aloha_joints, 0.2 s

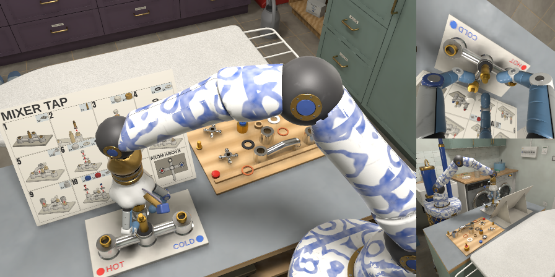R joints -42 38 19 84 -13 60 -25, 366 430 116, 0 0 -100, 2 100 0, 42, tips 0 -29 133, 26 14 133, -25 14 132. Torso joints 532. Base. Camera -121 432 853, 64 -22 -73, -35 -94 -3
[-0.733, 0.660, 0.328, 1.466, -0.231, 1.050, -0.444, 0.30, 0.000, -0.029, 0.133, 0.026, 0.014, 0.133, -0.025, 0.014, 0.132, 0.532, 0.000, 0.000, 0.000]

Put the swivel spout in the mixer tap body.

[-0.733, 0.657, 0.330, 1.460, -0.230, 1.061, -0.444, 0.30, 0.000, -0.029, 0.133, 0.026, 0.014, 0.132, -0.026, 0.014, 0.132, 0.532, 0.000, 0.000, 0.000]
